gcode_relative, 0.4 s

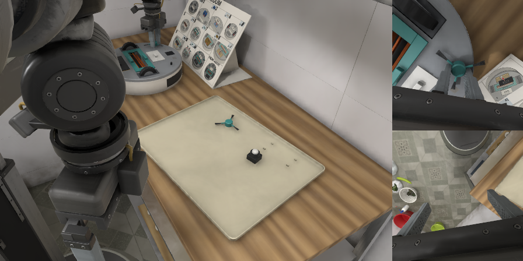R 349 -168 336, 0 0 -100, 0 100 0, 110. L 108 863 88, 0 0 -100, 42 91 0, 25. Base. Camera 478 -370 668, -12 76 -64, 99 16 0

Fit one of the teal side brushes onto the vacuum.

T2 G91 G1 X0.6 Y0.4 Z-11.0 A0.0 B0.0 C0.0 S0.0
